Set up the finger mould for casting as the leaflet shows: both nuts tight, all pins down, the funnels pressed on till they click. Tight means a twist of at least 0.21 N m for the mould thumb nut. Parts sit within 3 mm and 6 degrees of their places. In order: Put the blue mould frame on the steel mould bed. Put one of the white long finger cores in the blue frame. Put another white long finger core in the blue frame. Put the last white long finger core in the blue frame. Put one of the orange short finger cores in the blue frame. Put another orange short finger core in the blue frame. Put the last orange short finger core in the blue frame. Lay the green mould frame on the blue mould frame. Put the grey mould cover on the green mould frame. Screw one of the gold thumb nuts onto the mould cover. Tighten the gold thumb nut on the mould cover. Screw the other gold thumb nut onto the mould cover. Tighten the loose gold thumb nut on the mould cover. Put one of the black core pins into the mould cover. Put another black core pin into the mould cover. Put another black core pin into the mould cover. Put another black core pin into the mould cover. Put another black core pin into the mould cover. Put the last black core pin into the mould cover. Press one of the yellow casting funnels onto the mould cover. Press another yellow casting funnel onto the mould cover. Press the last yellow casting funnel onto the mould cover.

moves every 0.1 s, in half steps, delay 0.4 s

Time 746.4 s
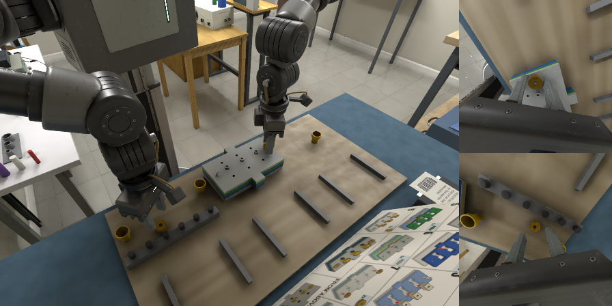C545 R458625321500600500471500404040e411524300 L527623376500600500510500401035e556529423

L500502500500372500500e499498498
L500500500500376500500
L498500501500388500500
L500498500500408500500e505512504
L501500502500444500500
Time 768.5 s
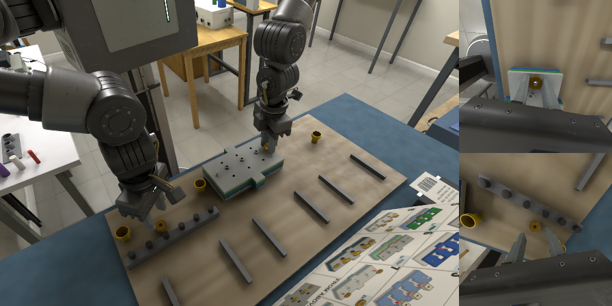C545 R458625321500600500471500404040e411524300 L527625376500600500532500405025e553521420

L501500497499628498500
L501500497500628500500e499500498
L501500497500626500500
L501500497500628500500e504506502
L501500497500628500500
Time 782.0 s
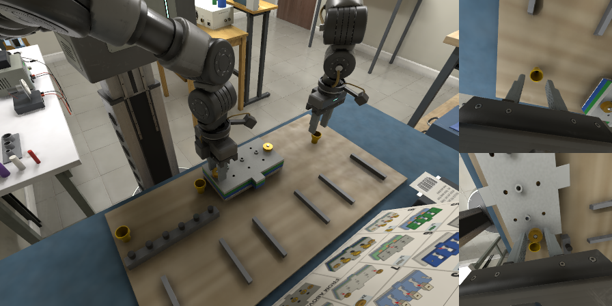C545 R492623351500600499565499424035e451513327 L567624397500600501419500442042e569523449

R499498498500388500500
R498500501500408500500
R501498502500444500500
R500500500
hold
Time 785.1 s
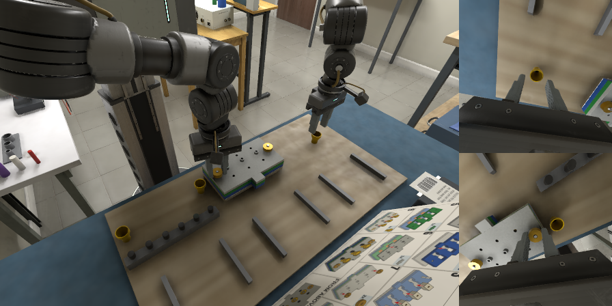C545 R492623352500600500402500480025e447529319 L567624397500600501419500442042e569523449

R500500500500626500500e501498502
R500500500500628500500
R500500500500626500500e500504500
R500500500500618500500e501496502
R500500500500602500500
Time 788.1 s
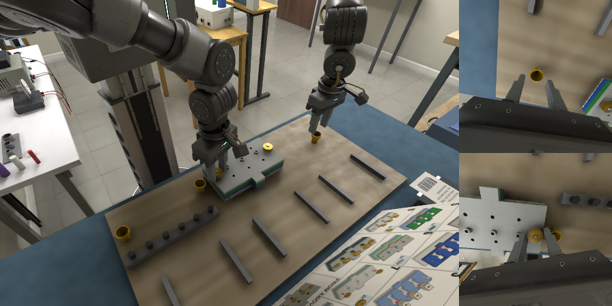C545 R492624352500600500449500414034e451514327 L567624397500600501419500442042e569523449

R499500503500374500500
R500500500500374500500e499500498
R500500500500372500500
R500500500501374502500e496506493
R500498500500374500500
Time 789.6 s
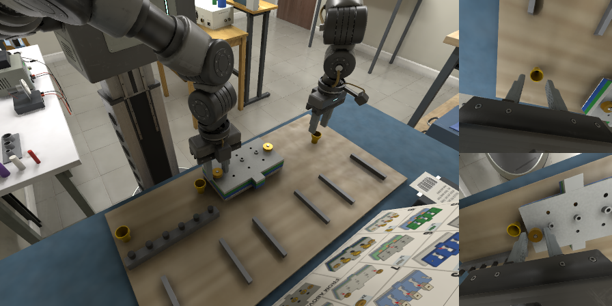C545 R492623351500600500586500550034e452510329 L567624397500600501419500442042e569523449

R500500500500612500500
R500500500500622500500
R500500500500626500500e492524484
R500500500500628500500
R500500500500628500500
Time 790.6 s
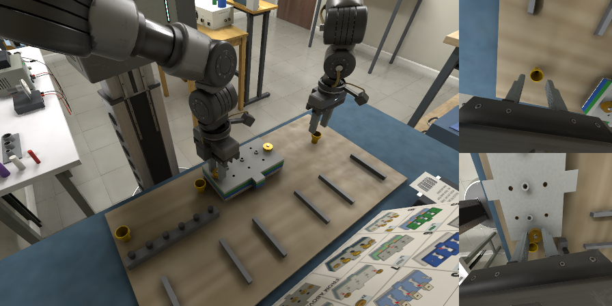C545 R492624352500600500558500419026e450519324 L567624397500600501419500442042e569523449

R500500500500626500500
R500500500500626500500e495520491
R500500500500626500500
R500500500500626500500e497518495
R500500500500628500500e498504497
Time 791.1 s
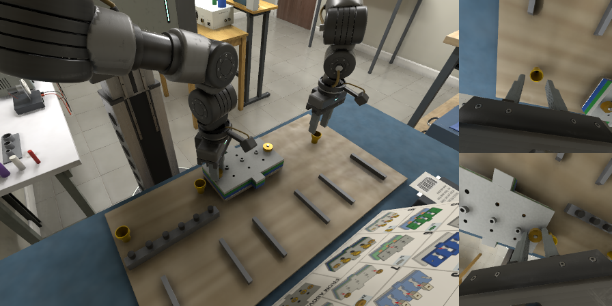C545 R492624351500600500458500409026e448525320 L567624397500600501419500442042e569523449

R500500500500626500500
R500500500500628500500e500502500
R500500500500626500500e501496502
R500500500500626500500
R500502500500626500500e501496502
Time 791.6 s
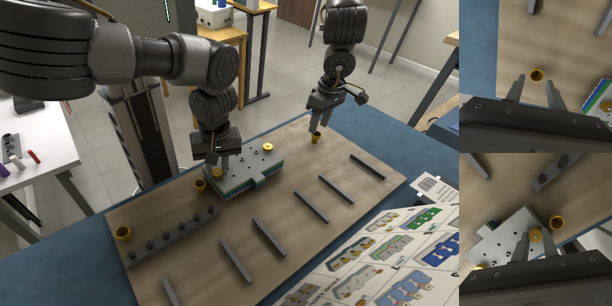C545 R492624351500600500400500491026e447529319 L567624396500600501419500442042e569523449

R500500500500626500500e501496502
R500502500500626500500
R500502500500624500500e500498500
R500502500500612500500
R500502500500592500500
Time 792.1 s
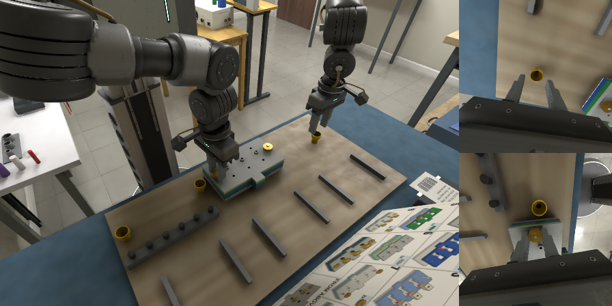C545 R492624351500600500443500582026e447530319 L567624397500600501419500442042e569523449

R500500500500556500500
hold
hold
hold
R500500500500472500515e501486502
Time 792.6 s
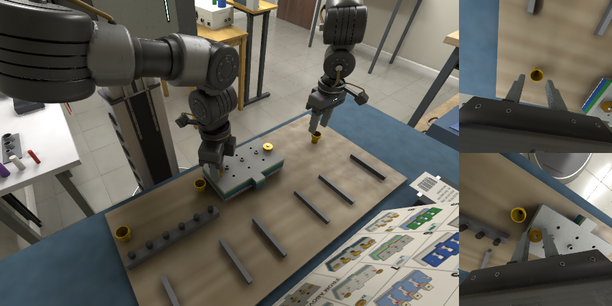C545 R492624352500600500529500596026e447530319 L567624397500600501419500442042e569523449

R500500500500442500509
R500500500500408500500
R500500500500388500500
R498500501500376500500e505472509
R498500501500374500500
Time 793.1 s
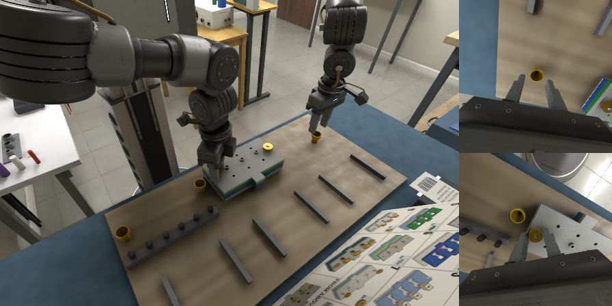C545 R492624351500600500524500597039e447530319 L567624397500600501419500442042e569523449

R500498500500374500500
R500500500500374500500e507474512
R500500500500374500500
R500500500500374500500
R500498500500374500500e507472515
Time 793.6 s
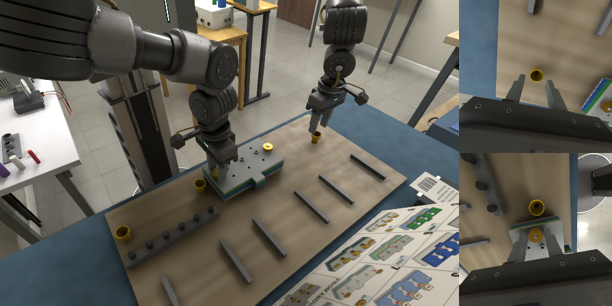C545 R491624351500600500435500576035e448524321 L567624397500600501419500442042e569523449

R499500498500374500500
R500500500500372500500
R498500501500372500500e508472516
R500498500500374500500e501482506
R499498498500374500500
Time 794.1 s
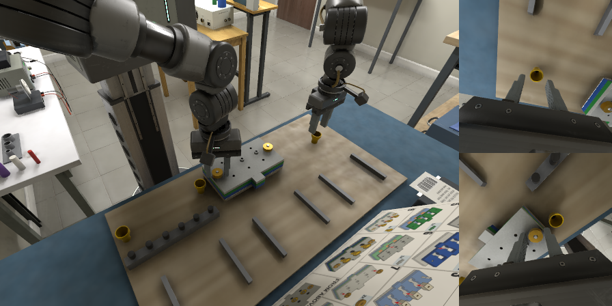C545 R492624351500600500402500481035e450519324 L567624397500600501419500442042e569523449

R500500500500374500500e499500498
R500500500500372500500e499500498
R498500501500372500500
R500500500500374500500e500502500
R500500500500374500500
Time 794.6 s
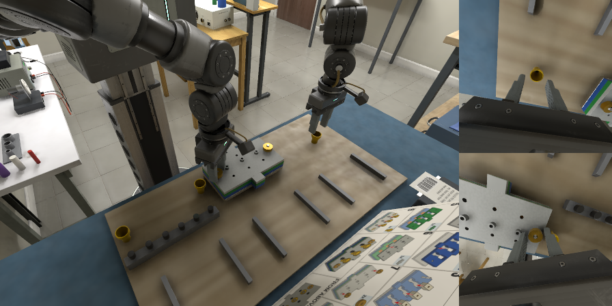C545 R492624351500600499467499405035e452514327 L567624397500600501419500442042e569523449

R501500502501374502500e497506495
R499498498500372500500
R498500501500372500500e497504495
R499500498500374500500
R499500503501376502500
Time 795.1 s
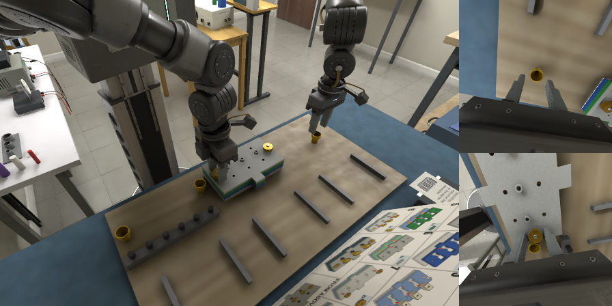C545 R492624351500600499566499425035e452514327 L567624397500600501419500442042e569523449

R500500500500390500500
R500500500500408500500
R500500500500446500500
R500498500500476500500
hold
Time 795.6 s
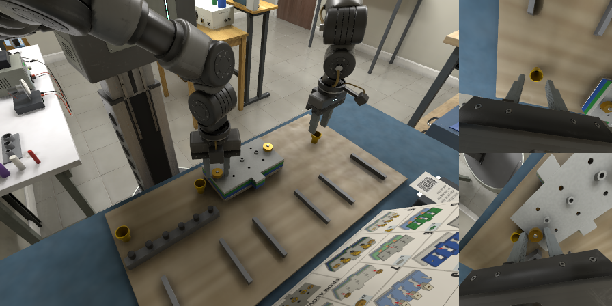C545 R492624351500600500598500519035e452513328 L567624397500600501419500442042e569523449

R500500500500500500500
R500500500
R500500500500516500465
R498500501500542500500
R500500500500574500500
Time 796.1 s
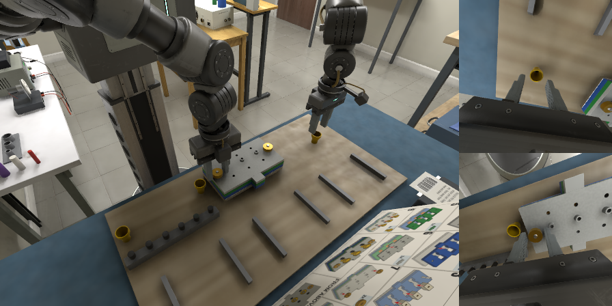C545 R492624351500600500586500550035e453510329 L567624397500600501419500442042e569523449

R500500500500602500500
R500500500500620500500
R500500500500626500500
R500500500500626500500
R500500500500628500500e491520485
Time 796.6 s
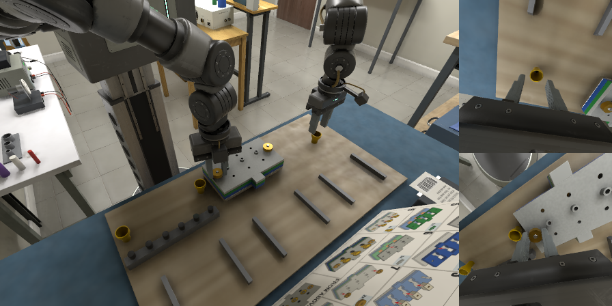C545 R492624352500600500598500520025e452512328 L567624397500600501419500442042e569523449

R500500500500628500500
R500500500500628500500
R500500500500626500500
R500500500500626500500
R500500500499626498500
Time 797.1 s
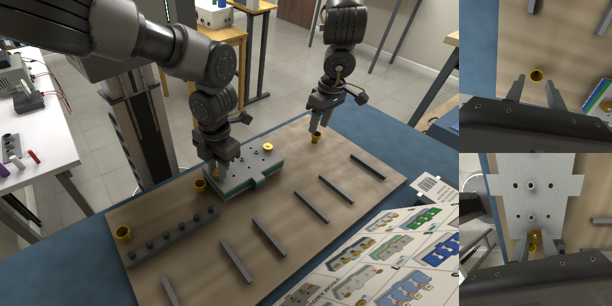C545 R492624351500600500566500425025e450518324 L567624397500600501419500442042e569523449

R500500500500626500500e495522491
R500500500500626500500
R500500500500626500500
R500500500500628500500
R500500500500628500500e499506498
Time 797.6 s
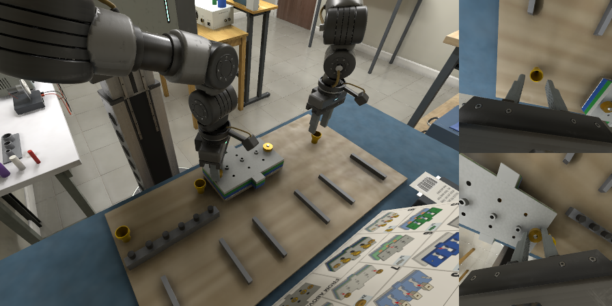C545 R492624351500600500468500405025e448525320 L567624397500600501419500442042e569523449

R500500500500626500500e500494500
R500500500500626500500
R500500500500626500500e501498502
R500500500500626500500
R500500500500626500500e501496502
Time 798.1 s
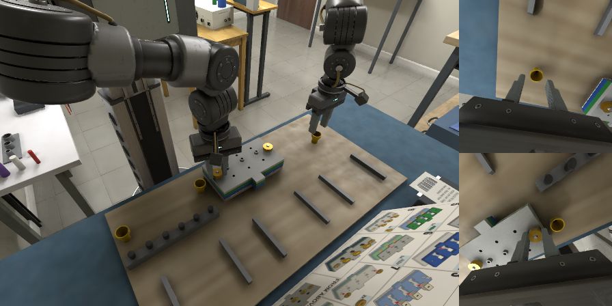C545 R492624351500600500402500481025e447530319 L567624396500600501419500442042e569523449

R500500500500626500500e500494500
R500500500500626500500
R500500500500626500500e500494500
R500500500500620500500
R500500500500604500500e500502500
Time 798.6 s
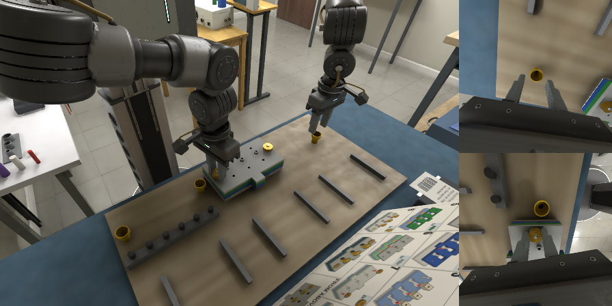C545 R492624351500600500435500576025e447530319 L567624397500600501419500442042e569523449

R500500500500576500500
R500500500500540500500
hold
hold
hold
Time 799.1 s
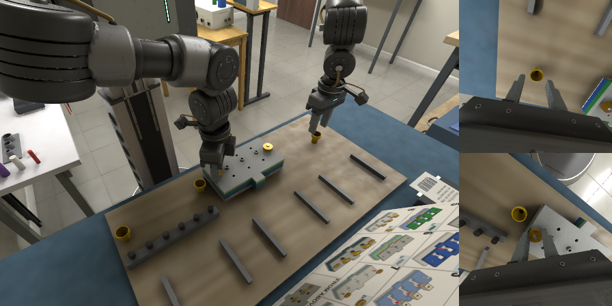C545 R492624351500600500524500597025e447530319 L567624397500600501419500442042e569523449

R500500500500472500515
R500500500500440500510
R500500500500406500500
R500500500500388500500e504472507
R500500500500376500500
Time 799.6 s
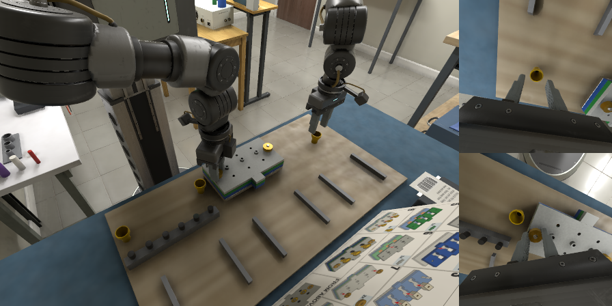C545 R492624351500600500534500594025e447531319 L567624397500600501419500442042e569523449

R498500501500374500500
R498500501500374500500
R498500501500374500500e507472512
R500498500500372500500
R499498498500374500500
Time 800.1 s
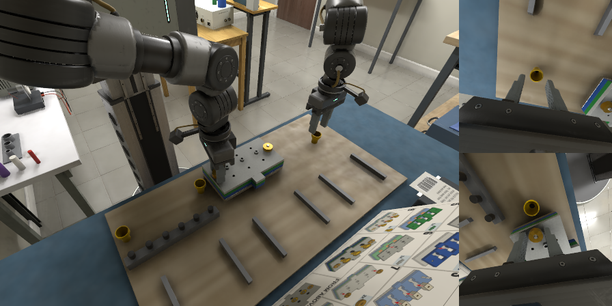C545 R492624351500600500452500588035e448526320 L567624397500600501419500442042e569523449

R500498500500374500500e510474517
R500500500500374500500
R500500500500372500500
R500500500500372500500e509474518
R500500500500372500500
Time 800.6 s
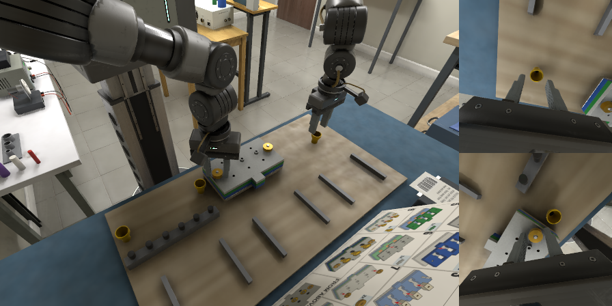C545 R492624351500600500400500502035e449520323 L567624397500600501419500442042e569523449

R500498500500374500500e499488503
R498498501500374500500
R499500498500374500500e497504495
R499500498500374500500
R500500500502372499500e496506493
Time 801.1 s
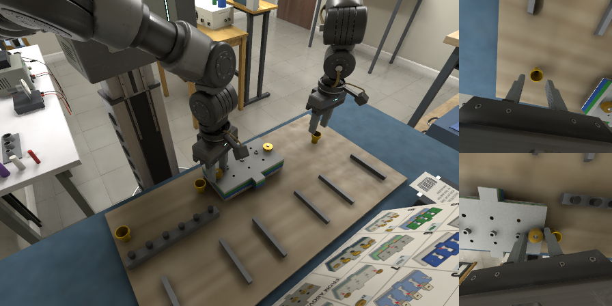C545 R492624351500600500449500414035e452514327 L567624397500600501419500442042e569523449

R500500500500372500500
R500500500500374500500e497506495
R500500500500374500500
R498500501500374500500e498502497
R498500501500374500500e500498500
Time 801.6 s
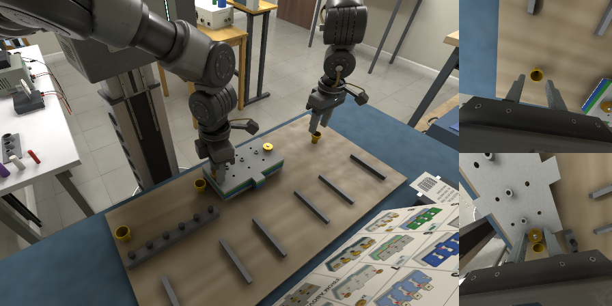C545 R492624351500600500550500413035e452514327 L567624397500600501419500442042e569523449

R498500501500376500500
R500500500500388500500
R500498500500408500500
R500500500500444500500
hold
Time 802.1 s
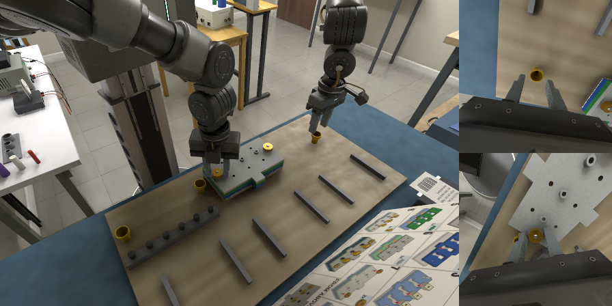C545 R492624352500600500600500499035e452514327 L567624397500600501419500442042e569523449

hold
hold
hold
R500498500500528500465
R500498500500558500500
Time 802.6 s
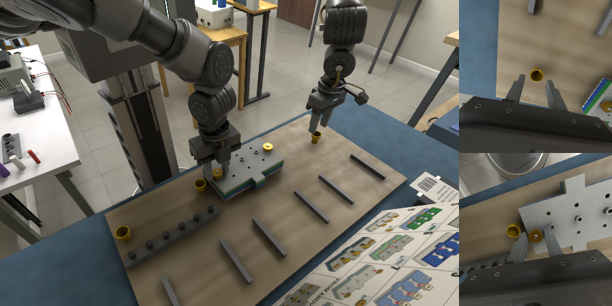C545 R492624351501600500586500551035e452511329 L567624397500600501419500442042e569523449

R500500500500592500500
R498502501500612500500
R500502500500624500500
R500502500500626500500e493524485
R500502500500628500500
R500502500502628499500
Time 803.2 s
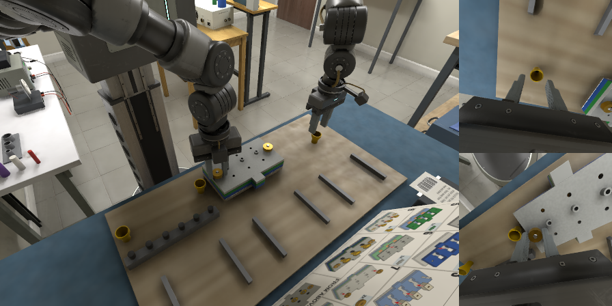C545 R492624351500600500598500520027e452513327 L567624397500600501419500442042e569523449

R500502500502626499500
R500502500500628500500e492524486
R500502500500628500500
R500502500500628500500
R500502500500626500500
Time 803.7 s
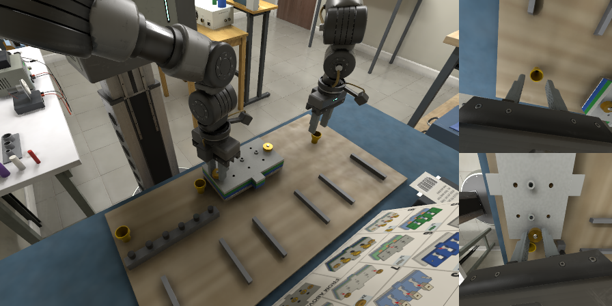C545 R491624351500600500567500426026e450519323 L567624397500600501419500442042e569523449

R500502500500626500500
R500502500500626500500e495520491
R500502500500626500500
R500502500500628500500e498512497
R500502500500628500500e499504498
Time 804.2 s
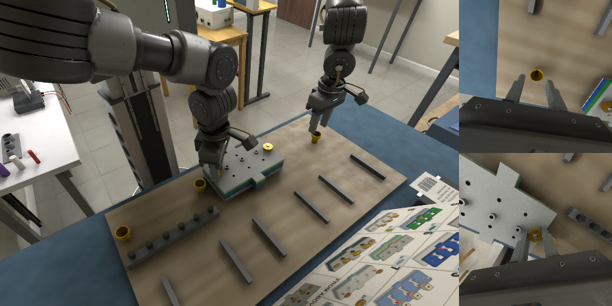C545 R491624352500600500468500405026e448526320 L567624397500600501419500442042e569523449

R500502500500626500500
R499502498500624500500e500498500
R499502498500610500500
R499502498500590500500e501498502
R500500500500492500500e500500500
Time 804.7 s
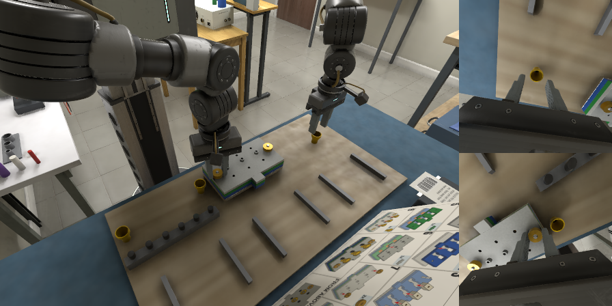C545 R492624352500600500402500481026e447530319 L567624397500600501419500442042e569523449

hold
R500500500500468500500
hold
hold
R500500500500516500500
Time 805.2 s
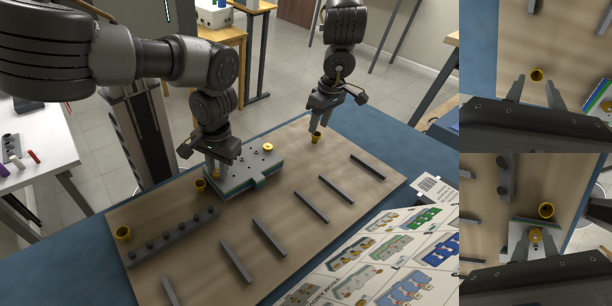C545 R492624352500600500412500548026e447530319 L567624397500600501419500442042e569523449

R500500500500534500500
R500500500500550500500e500500500
R500500500500550500500e501484502
R500500500500534500500
R500500500500518500500
hold
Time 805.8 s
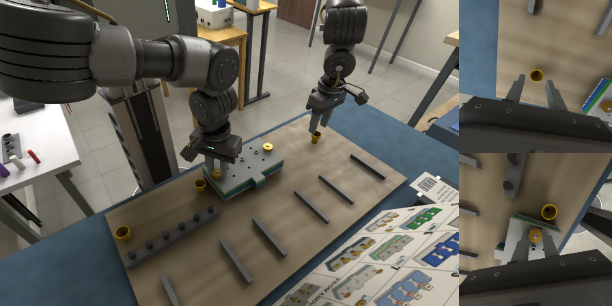C545 R492624352500600500410500543025e447530319 L567624397500600501419500442042e569523449

hold
R500500500500502500515
R500500500500502500509
hold
hold
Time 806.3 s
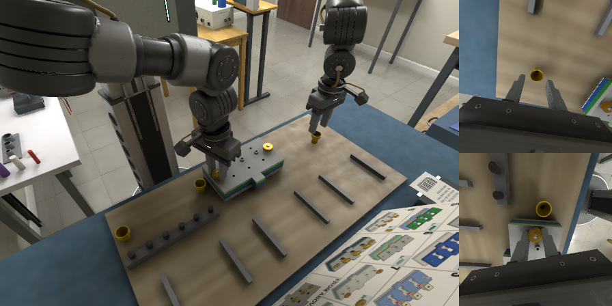C545 R492624352500600500422500562026e448528319 L567624397500600501419500442042e569523449

R498496501
R498482501
R499468498500498500500
R497464488500482500500
R497470476500462500490
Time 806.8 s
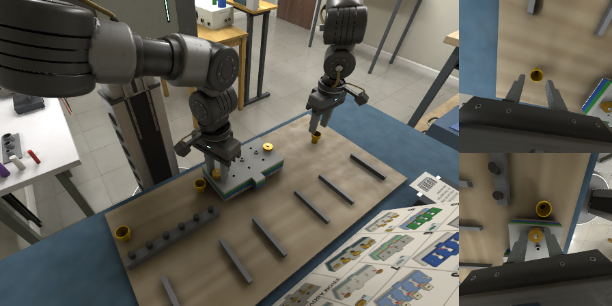C545 R492624352500600500422500563035e447529319 L567624397500600501419500442042e569523449

R495480461500440500500
R493488450500422500500e479472489
R492494444500414500500e476472487
R491498442500412500500e476476487
R492504444500412500500e479482489
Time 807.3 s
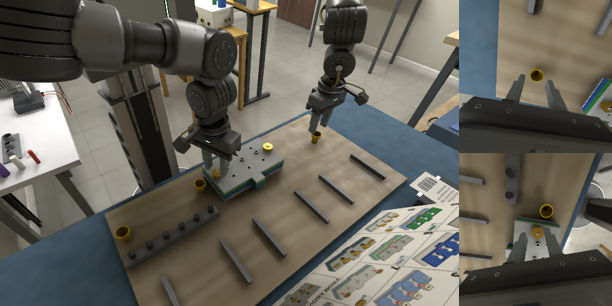C545 R491618349500600500413500550035e446524318 L567624397500600501419500442042e569523449

R492508444500412500500
R493514450500420500500
R494518459500434500500
R495520473500456500500
R498518485499476498500
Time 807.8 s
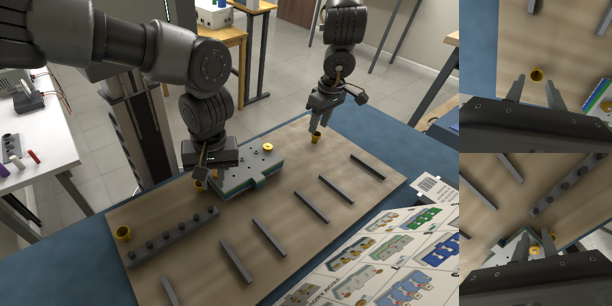C545 R489617336500600500402500481025e440518315 L567624397500600501419500442042e569523449

R499514494499490498500
R499510498500496500500
R500504500
hold
hold
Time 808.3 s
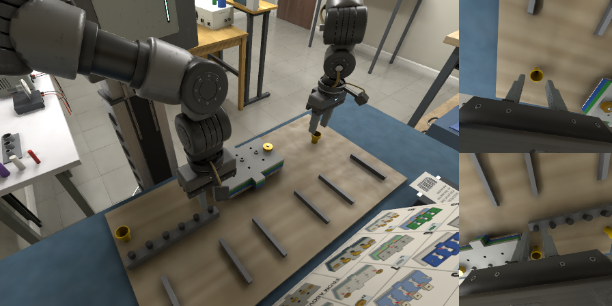C545 R488622328500600500418500443025e438518314 L567624397500600501419500442042e569523449

R500512500
R498526501499502498500
R498530501
R498524501
R499514498
R498508501
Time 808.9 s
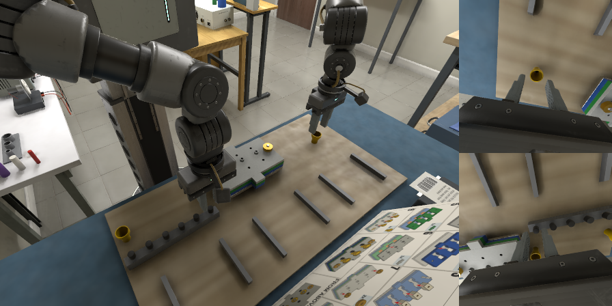C545 R488623328500600500418500442025e439520314 L567624397500600501419500442042e569523449

hold
hold
R500500500500500500475
hold
hold
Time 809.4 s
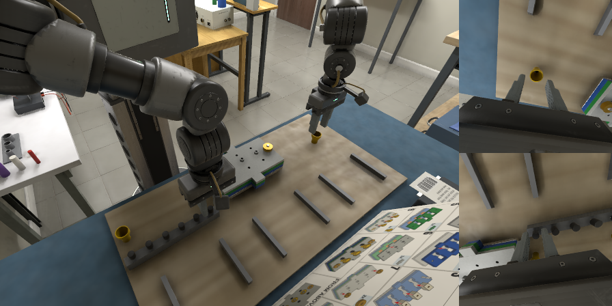C545 R488628328500600500418500443025e439524313 L567624397500600501419500442042e569523449

hold
R500498500
R500488500
R500472500
R498448501
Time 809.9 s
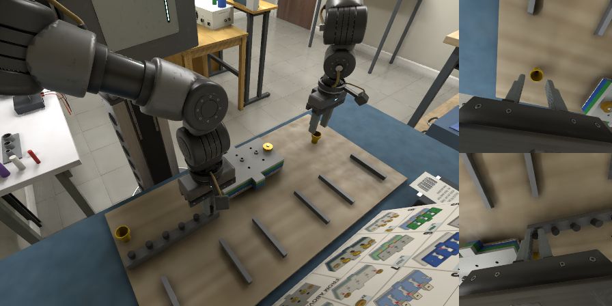C545 R488628328500600500418500443012e439524313 L567624397500600501419500442042e569523449

R500432504e490446506
R510438520
R522454540
R537472569
R549480589
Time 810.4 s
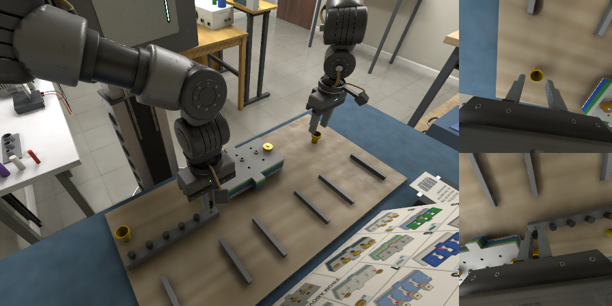C545 R488622328501600500418500443012e438520313 L567624396500600501419500442042e569523449

R556486604
R557490606
R557496606e570502572
R556500604
R556504604
